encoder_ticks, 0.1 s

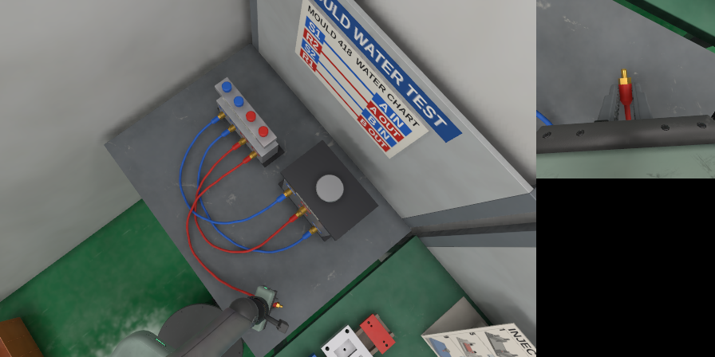R joints -21 20 -32 131 -19 22 86, 443 -115 54, 15 -32 -94, -97 -24 -8, 17. Torso joints 445. Camera 579 -2 1137, 17 10 -98, 55 -84 1
1805,2272,1688,3536,1833,2296,3029,17,445

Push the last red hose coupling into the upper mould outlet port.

1849,2270,1752,3486,1849,2308,2928,0,445
